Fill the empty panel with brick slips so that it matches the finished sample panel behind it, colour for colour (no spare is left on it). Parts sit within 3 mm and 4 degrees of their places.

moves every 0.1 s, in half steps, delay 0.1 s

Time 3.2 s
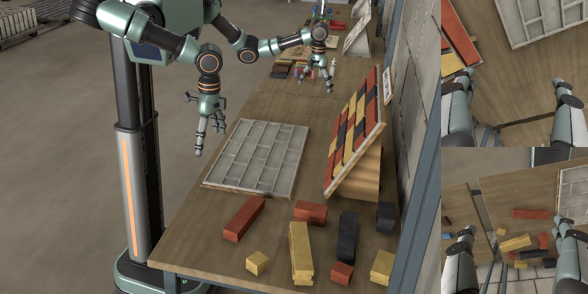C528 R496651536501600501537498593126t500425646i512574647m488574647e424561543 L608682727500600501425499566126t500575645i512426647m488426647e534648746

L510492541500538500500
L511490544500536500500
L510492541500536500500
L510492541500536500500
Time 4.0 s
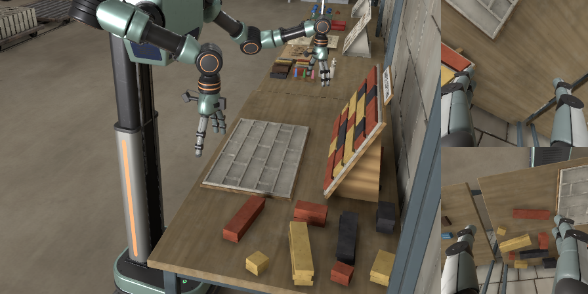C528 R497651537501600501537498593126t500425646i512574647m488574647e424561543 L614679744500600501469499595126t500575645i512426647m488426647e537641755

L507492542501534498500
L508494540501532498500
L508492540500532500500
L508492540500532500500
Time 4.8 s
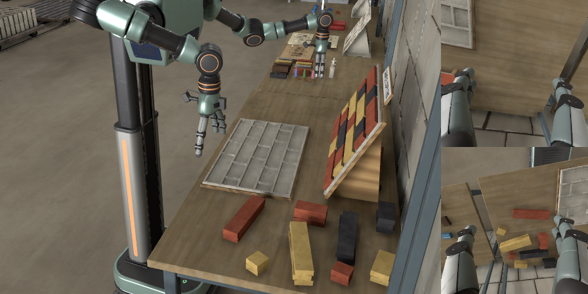C528 R497651537501600501537498593126t500425646i512574647m488574647e424561543 L619677760500600501517499599126t500575645i512426647m488426647e539634762

L503494525501528498500
L500494519500526500500
L500494512500520500500
hold
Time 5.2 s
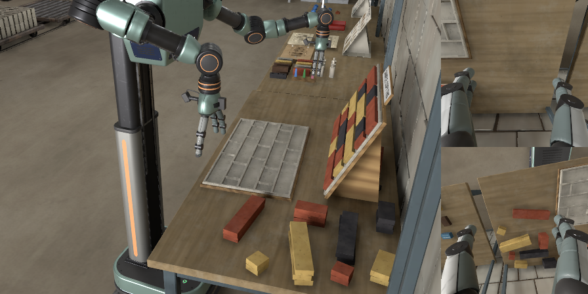C528 R497651537501600501537499593126t500425646i512574647m488574647e424561543 L620676765500600501536499593126t500575645i512426647m488426647e540631763

hold
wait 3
L495498501
hold
hold
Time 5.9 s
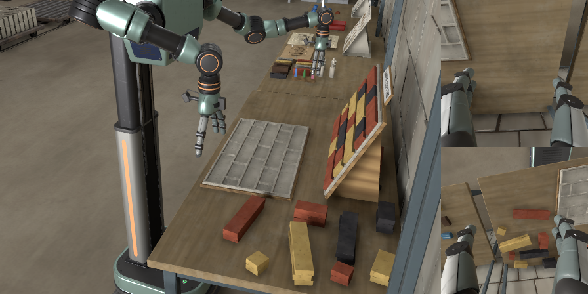C528 R497651537501600501537499593126t500425646i512574647m488574647e424560543 L620676765501600501538499593126t500575645i512426647m488426647e540631763

hold
L487500490496508495500
L478502479491516492500
L466506467489520491500
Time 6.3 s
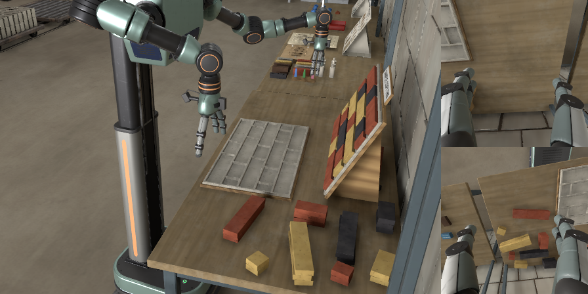C528 R497651536501600501537498593126t500425646i512574647m488574647e424560543 L618676764503600499541500591126t500575645i512426647m488426647e539632765

L456508457490520489500
L445514441488522488500
L440516430486524489500
L437518426486524489500
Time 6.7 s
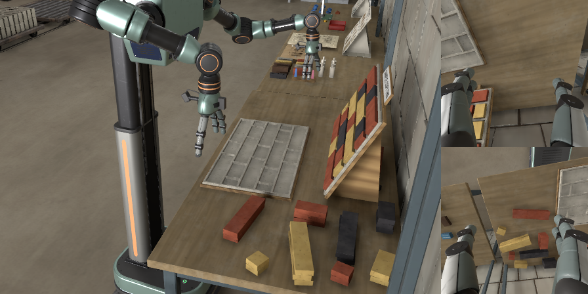C528 R496651537501600501537498593126t500425646i512574647m488574647e424561543 L609679753510599491555502584126t500575645i512426647m488426647e528635774

L435518425486524489500
L432516423486526489500
L432516423486526489500
L435516423486526489500
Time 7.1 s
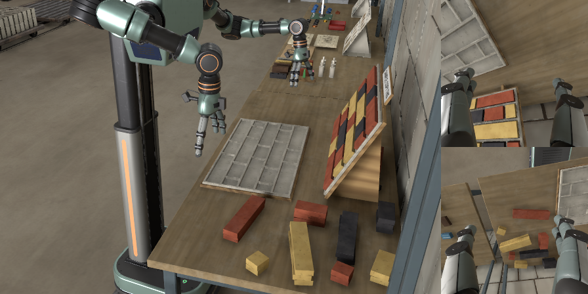C528 R496651537501600501537498593126t500425646i512574647m488574647e424560543 L596682736515597480569504572126t500575645i512426647m488426647e517634784

L436518424484526488500
L436516424484524488500
L435512425486524489500
L434514424487524490500
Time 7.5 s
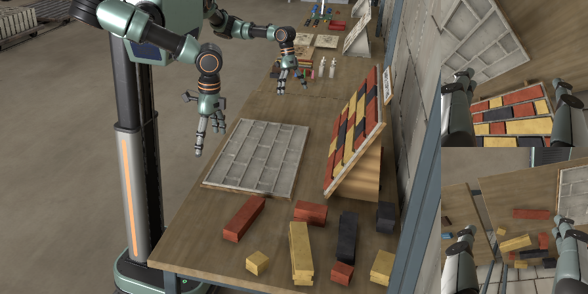C528 R496651537501600501537498593126t500425646i512574647m488574647e424560543 L583686720519593468581504558126t500575645i512426647m488426647e509634788

L434516427487524490500
L443514437487524490500
L452512447488522488500
L465508462488520488500
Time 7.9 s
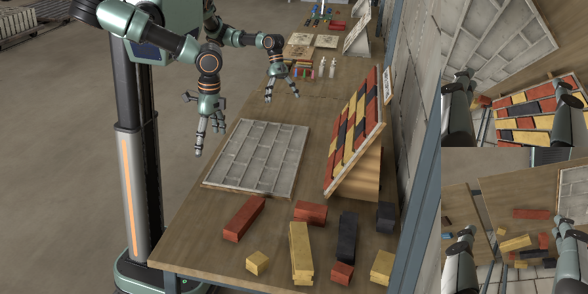C528 R496651536501600501537498593126t500425646i512574647m488574647e424560543 L570689705519588457590502543126t500575645i512426647m488426647e501642785

L476504474489518491500
L487500487
hold
hold
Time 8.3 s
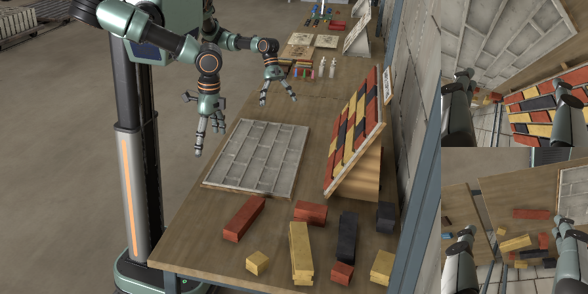C528 R496651537501600501537498593126t500425646i512574647m488574647e424560543 L566689699519584450594499534126t500575645i512426647m488426647e496645783

L499500502
hold
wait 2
R499500506501498498500
R499502509504498498500
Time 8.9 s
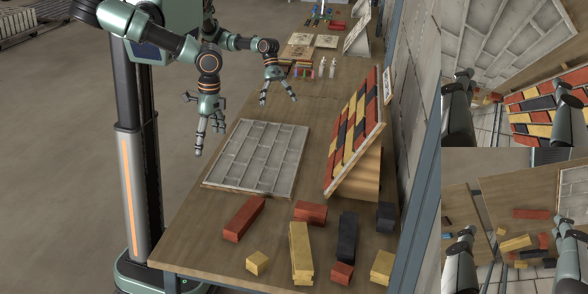C528 R496651536501600501537498593126t500425646i512574647m488574647e424560543 L566690699519584450594499534126t500575645i512426647m488426647e496646783

R500506512507496497500
R501508514509494496500
R501510517512492496500
R504510521514492492500
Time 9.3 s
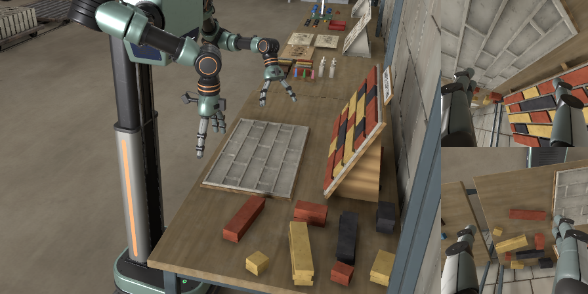C528 R497653539503600506534494594126t500425646i512574647m488574647e424562542 L566690699519584450594499534126t500575645i512426647m488426647e496646783

R505512526517490492500
R506512529518490490500
R505514531519488488500
R507514535521488485500
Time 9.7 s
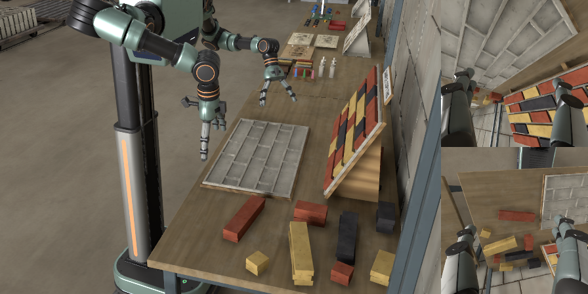C528 R499656544507598517527481595126t500425646i512574647m488574647e422566541 L566690699519584450594499534126t500575645i512426647m488426647e496646783

R510512537524486484500
R513512536523486481500
R514512539524486480500
R517508541525488475500
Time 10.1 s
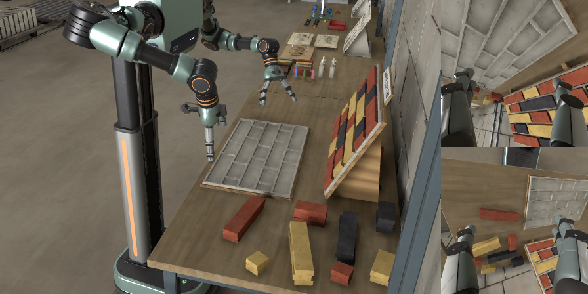C528 R501659551516593534514464592126t500425646i512574647m488574647e420573540 L566690699519584450594499534126t500575645i512426647m488426647e496646783

R517506541527488472500
R518504539526488469500
R519502538525490466500
R523498535523492462500e475564503
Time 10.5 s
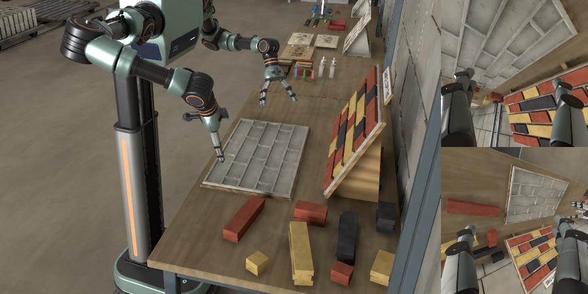C528 R506660560529580552497446584126t500425646i512574647m488574647e417582539 L566690699519584450594499534126t500575645i512426647m488426647e496646783

R525496532522496460500e475564506
R527494528522498457500e479562508
R526492523520500456500
R525490517517504457500e477564514
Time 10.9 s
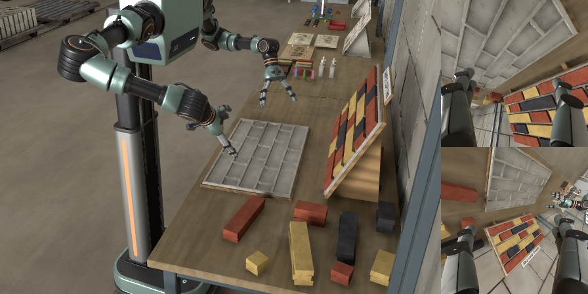C528 R512660567546559566477437574126t500425646i512574647m488574647e412595540 L566690699519584450594499534126t500575645i512426647m488426647e496646783

R526490511515510456500
R523492505512514453500
R523494497510518452500
R521496489507522458500
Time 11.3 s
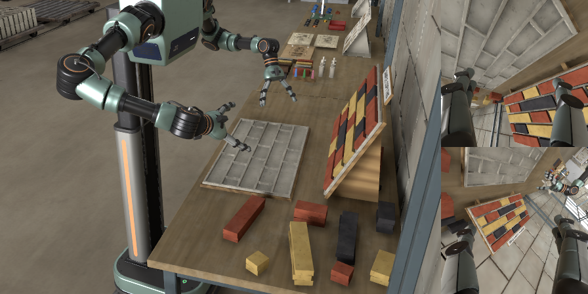C528 R519657570566533568460439568126t500425646i512574647m488574647e407608543 L566690699519584450594499534126t500575645i512426647m488426647e496646783

R519498484506526456500
R514504478503530460500
R509510473500534465500
R506518466500538469500
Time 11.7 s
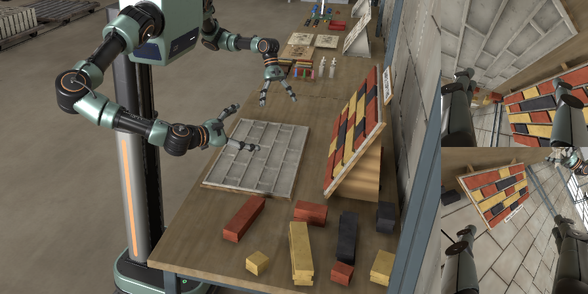C528 R524657566583508555456449574126t500425646i512574647m488574647e402622550 L566690699519584450594499534126t500575645i512426647m488426647e496646783

R504524463498542473500
R499534460496546479500
R495544455497550486500
R494558449498554496500
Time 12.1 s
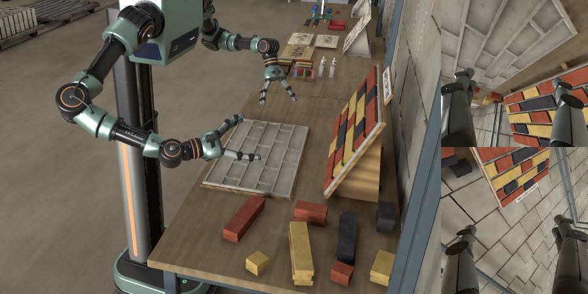C528 R526661557595491529470457585126t500425646i512574647m488574647e398635561 L566690699519584450594499534126t500575645i512426647m488426647e496646783

R497574444503558507500
R504590444510558518500
R514596454521548527500
R524592468530536532500
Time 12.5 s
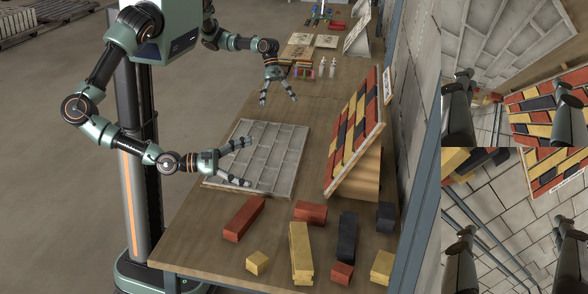C528 R525677544599494489507455589126t500425646i512574647m488574647e398648575 L566690699519584450594499534126t500575645i512426647m488426647e496646783

R532578482537524532500
R536568494540518531500
R537558501541512529500
R535550507540510527500
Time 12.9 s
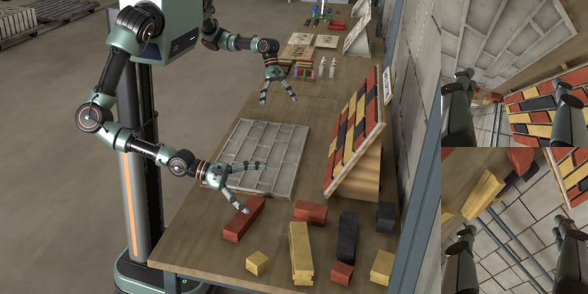C528 R531695539593521471536440571126t500425646i512574647m488574647e406657584 L566690699519584450594499534126t500575645i512426647m488426647e496646783

R531542514540508527500
R526536516540508527500
R521530515538508526500
R516528517535510526500
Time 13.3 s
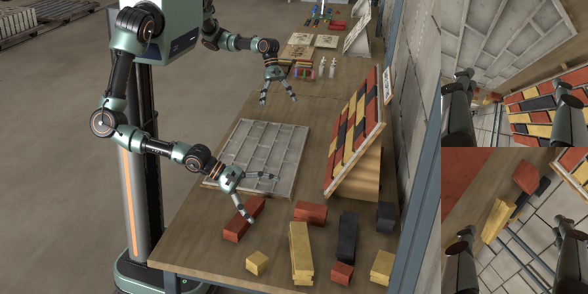C528 R538706542585546475552431550126t500425646i512574647m488574647e416662586 L566690699519584450594499534126t500575645i512426647m488426647e496646783

R511522516534512528500
R506516513532512529500
R501512510529514529500
R494510510527516528500
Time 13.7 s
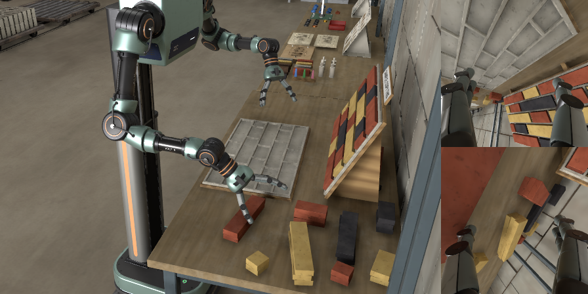C528 R541711545572567482569433528126t500426646i512574647m488574647e425664585 L566690699519584450594499534126t500575645i512426647m488426647e496646783

R489506507525518527500
R485502505523520528500
R485498505521520527500
R484494504517520527500
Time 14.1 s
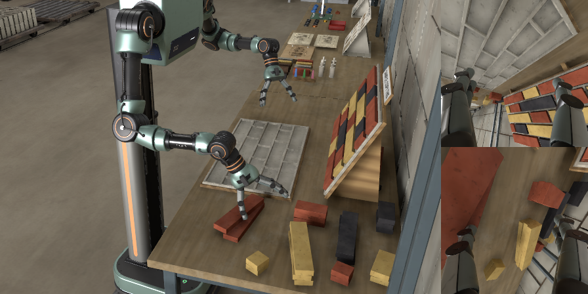C528 R538713547555583488583445507126t500426646i512574647m488574647e434664584 L566690699519584450594499534126t500575645i512426647m488426647e496646783

R482490503515520526500
R481488505515522526500
R481486505514520523500
R481484505513520522500
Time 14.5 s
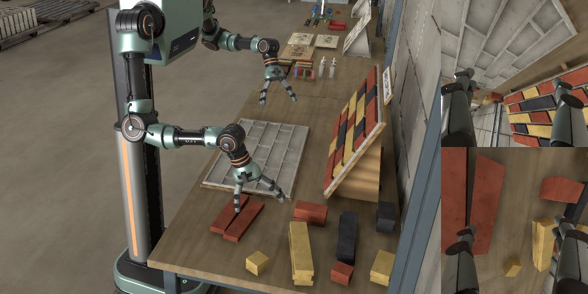C528 R535712548537592491592462488126t500425646i512574647m488574647e441664583 L566690699519584450594499534126t500575645i512426647m488426647e496646783

R480482502510520522500
R482482503509518520500
R484480504507516519500
R482482506506516518500
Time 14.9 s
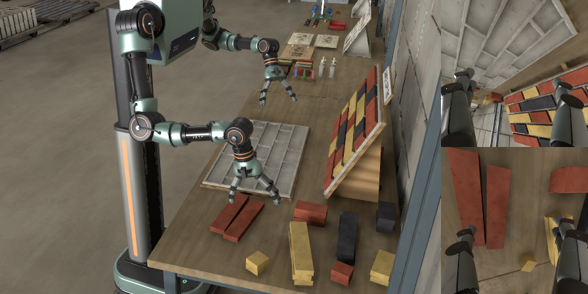C528 R531709549522597495593478472126t500425646i512574647m488574647e446663582 L566690699519584450594499534126t500575645i512426647m488426647e496646783

R484482504505514515500
R485482505503512514500
R486482503504512512500
R488486504503512511500
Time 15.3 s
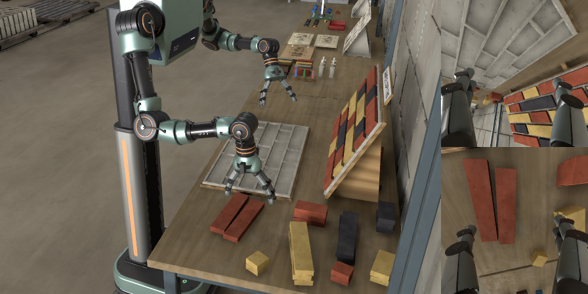C528 R527705550510599497592489462126t500425646i512574647m488574647e450662582 L566690699519584450594499534126t500575645i512426647m488426647e496645783

R489488503504510509500
R491488504502506508500
R490490501501504505500
R495494501501504503500
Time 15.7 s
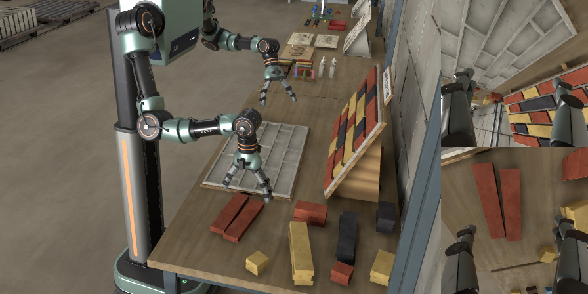C528 R525703551503600498589497455126t500425646i512574647m488574647e453661581 L566690699519584450594499534126t500575645i512426647m488426647e496645783

R496496500501502503500
hold
hold
hold
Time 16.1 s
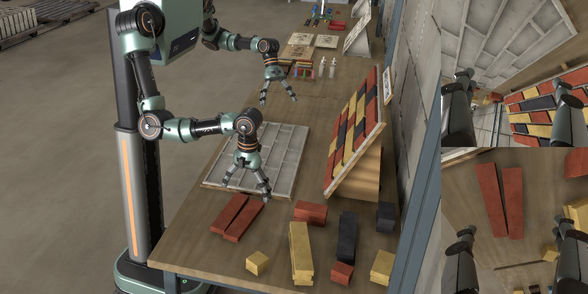C528 R524702551501600499589499454126t500425646i512574647m488574647e454661581 L566690699519584450594499534126t500575645i512426647m488426647e496645783

hold
hold
R496496500
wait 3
R492504505t500508500i500492500m500492500
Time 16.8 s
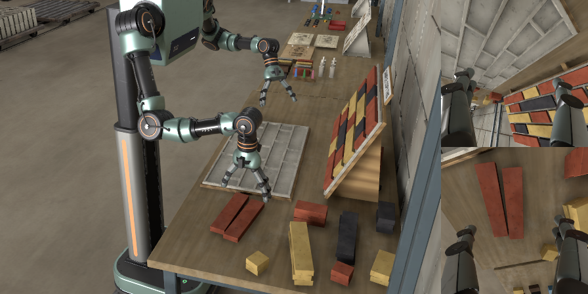C528 R524702551501600499589499454126t500425646i512574647m488574647e453661581 L566690699519584450594499534126t500575645i512426647m488426647e496645783

R487510511t500512500i500488500m500488500
R481518516500498500500t500511500i500489500m500489500
R476522520t500509499i500490499m500490499
R470526526500498500500t500507500i500489500m500489500
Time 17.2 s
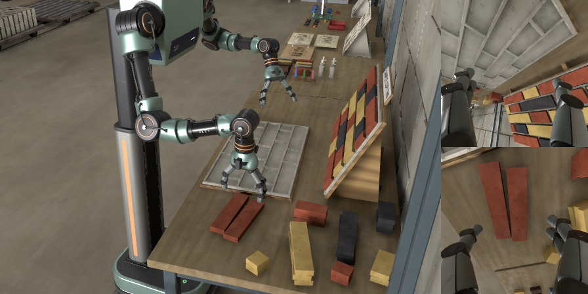C528 R522705553501600499589499455108t500437646i512562647m488562647e451662582 L566690699519584450594499534126t500575645i512426647m488426647e496645783

R466528529501498498500t500506500i500489500m500489500
R466534529501496498500t500506500i500488500m500488500
R468538525t500507500i500489500m500489500
R473538521500498500500t500507500i500489500m500489500
